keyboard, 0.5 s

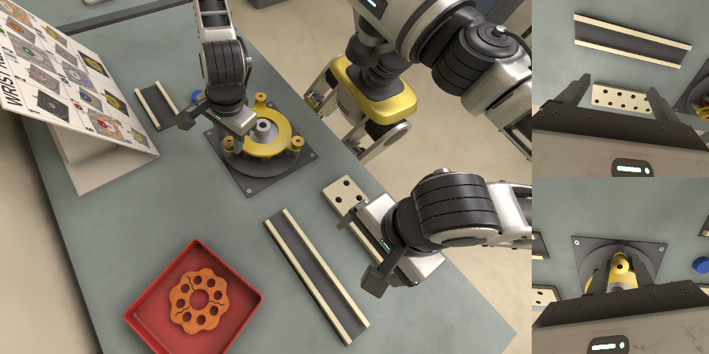R -41 483 331, 0 100 0, -78 0 62, 40. L 206 434 87, 0 100 0, -55 0 83, 99. Base. Camera 566, 7 89 45, 100 -8 0

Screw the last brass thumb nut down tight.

R> q2 x40
